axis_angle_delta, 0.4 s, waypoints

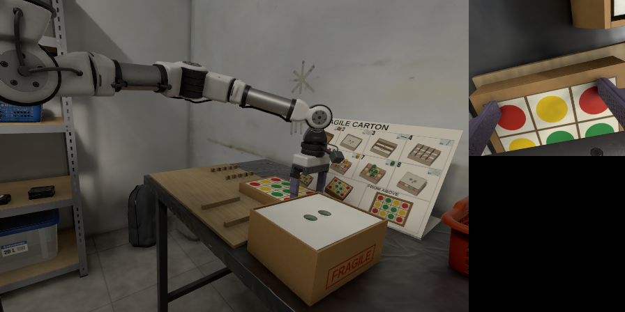R 854 -157 54, 0 0 -100, -100 -2 0, 110. Base. Camera 300 -546 302, 58 79 -22, 81 -58 6

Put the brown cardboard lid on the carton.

position: -0.1 0.7 -0.4; rotation: -0.02 -0.11 0.99 1.2
